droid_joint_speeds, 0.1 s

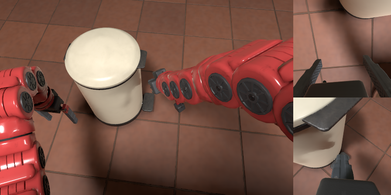R joints 15 30 -26 -15 8 3 -6, 670 81 269, 49 35 -80, 58 -81 0, 0. L joints 21 8 7 24 15 -39 -20, 499 367 252, 0 0 -100, 0 -100 0, 80. Torso joints 217. Camera 283 42 891, 46 7 -89, 13 -99 -1

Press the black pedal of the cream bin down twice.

[0.16, 0.02, -0.13, 0.01, 0.27, -0.02, -0.17, 1.00, 0.05, 0.00, -0.04, 0.02, -0.07, -0.04, -0.03, 0.00, -0.086]
